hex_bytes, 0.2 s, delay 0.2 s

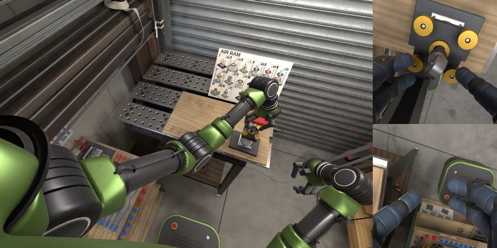R 427 673 183, 0 100 0, 6 0 -100, 29, tips 0 -24 145, 12 22 146, -12 22 147. L 317 663 429, -12 99 -2, 97 11 -21, 44, tips 0 31 145, 12 -31 146, -12 -29 147. Base. Camera 859, 0 83 56, 100 0 0

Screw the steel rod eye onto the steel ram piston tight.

800800800800800800C568008008008008008008008008007FA8677F67AF80B7E58CD8008378018007C18008007BD7FB800800800
